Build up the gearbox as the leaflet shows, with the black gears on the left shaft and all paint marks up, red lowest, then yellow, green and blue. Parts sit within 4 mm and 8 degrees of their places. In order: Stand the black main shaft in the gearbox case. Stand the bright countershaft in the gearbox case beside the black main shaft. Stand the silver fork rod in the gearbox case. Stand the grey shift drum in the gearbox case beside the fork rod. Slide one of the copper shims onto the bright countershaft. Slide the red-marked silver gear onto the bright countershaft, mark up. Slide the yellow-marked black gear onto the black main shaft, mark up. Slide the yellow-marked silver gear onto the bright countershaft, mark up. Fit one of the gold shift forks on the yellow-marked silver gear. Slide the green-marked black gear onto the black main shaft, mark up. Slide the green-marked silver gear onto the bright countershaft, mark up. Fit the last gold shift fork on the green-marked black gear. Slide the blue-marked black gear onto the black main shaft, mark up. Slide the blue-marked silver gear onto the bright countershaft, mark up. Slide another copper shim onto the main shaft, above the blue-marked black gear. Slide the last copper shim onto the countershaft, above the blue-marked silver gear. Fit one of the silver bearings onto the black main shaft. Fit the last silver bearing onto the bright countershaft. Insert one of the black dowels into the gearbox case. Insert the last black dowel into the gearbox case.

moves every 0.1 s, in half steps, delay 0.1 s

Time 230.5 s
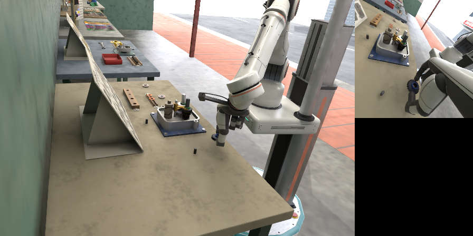C527 R551622457497600503516498599025t524535655i524598657m509564589r485560580l469559572e596509500

R452434571502516499500
R446444579504520499500
R442450585505520496500
R443456587505520496500
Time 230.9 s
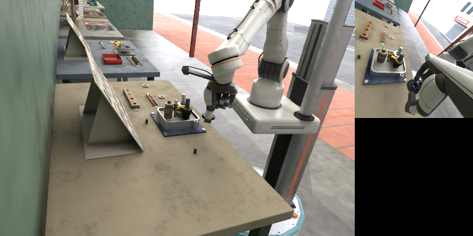C527 R542610471498600503526497597025t524535655i524598657m509564589r485560580l469559572e594503511

R443456589504520499500
R445458586504520499500
R450472578504518499500
R458488563504516499500
